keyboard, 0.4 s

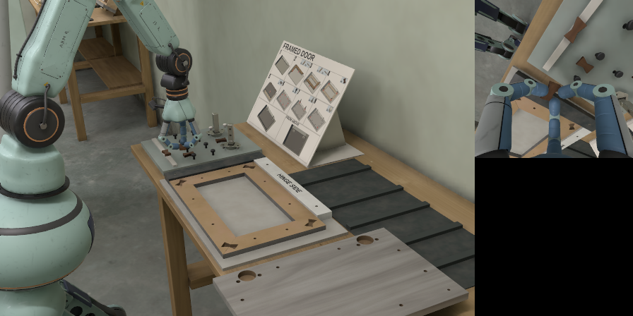R -189 641 1508, 0 100 1, 86 0 50, 16, tips 0 -18 133, 12 9 131, -12 8 131. Base. Camera 699, -2 41 91, 100 5 0

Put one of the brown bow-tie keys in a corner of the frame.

> d49 r1 s22 q10 x4
